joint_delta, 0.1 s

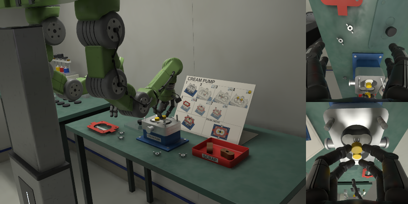R joints -14 -1 40 74 149 136 -31, 495 -11 996, 0 34 -94, -100 -1 0, 19, tips 18 -17 147, 18 17 147, -18 10 145, -18 -13 145. L joints 8 -27 67 68 134 141 -59, 440 210 983, 0 -14 -99, 100 0 0, 126, tips 18 74 146, 18 -74 146, -18 -74 146, -18 74 146. Torso joints 840. Base. Camera -444 -1004 1465, 64 71 -29, 73 -68 -7

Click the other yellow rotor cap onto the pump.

R505497500501501500495486t500504498i500493498m500501500r500500501 L563483487506497460454500t500500500i500500500m500500500r500500500 B500500500
